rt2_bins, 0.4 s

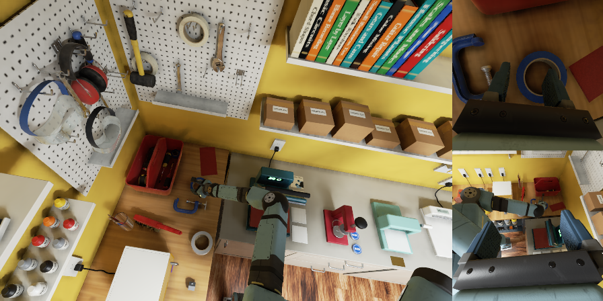R 333 -57 941, 12 87 -48, 98 -2 22, 94. L 640 559 85, 28 62 -74, 91 -41 0, 52. Camera 148 460 1305, 54 -3 -84, 14 -98 12

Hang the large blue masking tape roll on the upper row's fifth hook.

0 128 128 128 128 128 128 0 130 136 109 128 128 128 114
